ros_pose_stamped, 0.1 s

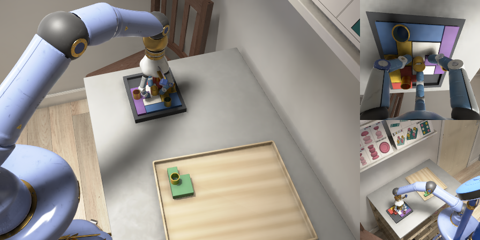R 494 348 46, -9 -2 -100, -91 40 7, 40, tips 0 -28 146, 24 14 146, -24 14 146. Base. Camera 393 -410 864, 15 59 -79, 97 -24 1
pose: {position: {x: 0.4942, y: 0.3484, z: 0.0455}, orientation: {x: 0.548, y: -0.835, z: -0.016, w: 0.042}}
gripper: {position: 0.0402}
thumb: {thumb_x: 0.0000, thumb_y: -0.0281, thumb_z: 0.1464}
index: {index_x: 0.0243, index_y: 0.0139, index_z: 0.1463}
middle: {middle_x: -0.0244, middle_y: 0.0141, middle_z: 0.1465}
base: {forward: 0.0000, left: 0.0000, turn_left: 0.000}

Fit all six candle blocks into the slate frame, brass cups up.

pose: {position: {x: 0.4941, y: 0.3476, z: 0.0482}, orientation: {x: 0.548, y: -0.835, z: -0.016, w: 0.042}}
thumb: {thumb_x: 0.0000, thumb_y: -0.0285, thumb_z: 0.1463}
index: {index_x: 0.0242, index_y: 0.0138, index_z: 0.1464}
middle: {middle_x: -0.0245, middle_y: 0.0143, middle_z: 0.1464}
